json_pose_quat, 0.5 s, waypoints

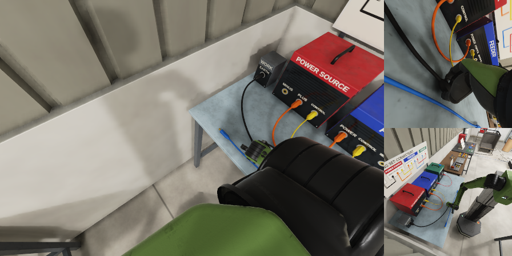R 127 -487 20, -46 1 -89, -9 -100 3, 20, tips 16 28 124, 25 64 125, 6 63 125, -10 40 63. Base. Head -33 58. Camera 108 -38 800, 44 -29 -85, -55 -84 0
{"arm": {"position": [0.127, -0.487, 0.020], "rotation": [0.005, 0.971, -0.047, -0.235], "gripper": 0.020, "thumb": [0.016, 0.028, 0.124], "index": [0.025, 0.064, 0.125], "middle": [0.006, 0.063, 0.125], "ring": [-0.010, 0.040, 0.063]}, "base": [0.000, 0.000, 0.000], "head": [-0.577, 1.013]}

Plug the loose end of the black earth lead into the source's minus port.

{"arm": {"position": [0.133, -0.491, 0.068], "rotation": [0.009, 0.971, -0.048, -0.233], "gripper": 0.006, "thumb": [0.020, 0.066, 0.107], "index": [0.021, 0.045, 0.118], "middle": [0.005, 0.046, 0.117], "ring": [-0.010, 0.042, 0.057]}}
